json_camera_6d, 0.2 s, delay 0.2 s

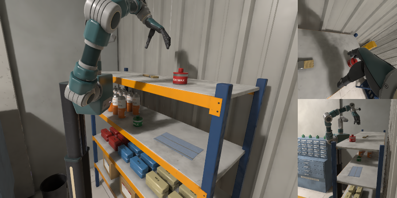R 45 -288 772, -3 97 24, 99 7 -12, 96, tips 15 -12 123, 21 106 124, 4 106 125, -13 107 122, -28 104 102. Camera 1490, 3 -97 -24
{"arm": {"position": [0.045, -0.288, 0.772], "rotation": [0.131, -0.237, 0.963, 0.991, 0.065, -0.119], "gripper": 0.096, "thumb": [0.015, -0.012, 0.123], "index": [0.021, 0.106, 0.124], "middle": [0.004, 0.106, 0.125], "ring": [-0.013, 0.107, 0.122], "little": [-0.028, 0.104, 0.102]}}

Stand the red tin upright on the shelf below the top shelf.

{"arm": {"position": [0.094, -0.249, 0.724], "rotation": [0.296, -0.227, 0.928, 0.955, 0.099, -0.281], "gripper": 0.096, "thumb": [0.015, -0.012, 0.123], "index": [0.021, 0.106, 0.124], "middle": [0.004, 0.106, 0.125], "ring": [-0.013, 0.107, 0.122], "little": [-0.028, 0.104, 0.102]}}
